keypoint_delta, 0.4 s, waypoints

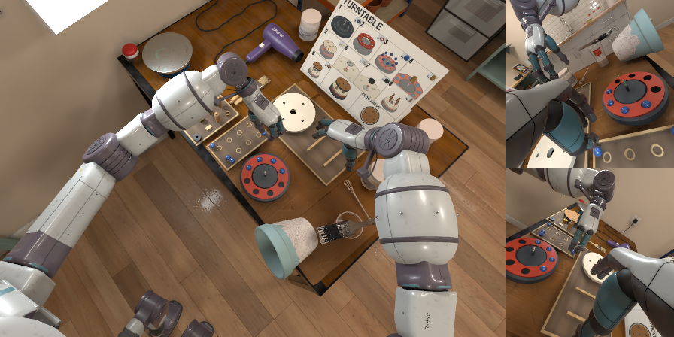R 239 792 345, 1 100 0, -61 0 80, 119, tips 21 -14 151, 30 130 153, 6 130 154. L 37 864 447, 10 99 -7, -83 12 55, 21, tips 21 -38 153, 34 -80 155, 9 -79 154. Base. Camera 1695, -1 94 34, 100 1 0

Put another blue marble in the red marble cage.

R500500500t501500500i500500500m500500500 L488517528502500503505497492t500502500i500501500m500500500 B500500500
